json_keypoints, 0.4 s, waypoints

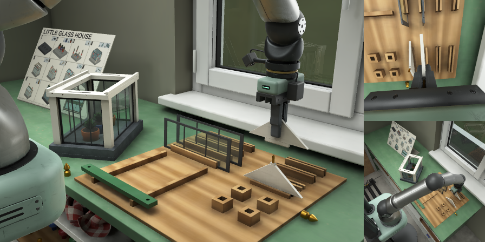R 606 -129 906, 1 0 -100, 100 3 1, 5. Camera -117 -582 1209, 66 68 -32, 72 -69 0
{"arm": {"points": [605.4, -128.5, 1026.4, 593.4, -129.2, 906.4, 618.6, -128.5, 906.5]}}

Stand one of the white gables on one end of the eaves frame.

{"arm": {"points": [593.3, 25.4, 1073.3, 582.9, 23.1, 953.3, 602.8, 26.8, 953.2]}}
